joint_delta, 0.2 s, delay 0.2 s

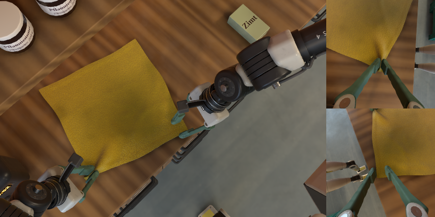R joints -28 133 41 132 -29 4 93, 455 -184 31, 13 48 -87, 97 -26 0, 28. L joints 136 28 -121 107 -41 17 81, 537 83 18, -1 -41 -91, -100 4 -1, 3. Torso joints 488. Camera 378 -36 926, 16 -16 -97, -70 -72 0

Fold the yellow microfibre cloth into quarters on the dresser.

R488505499496506491496500 L497499499499500501500501
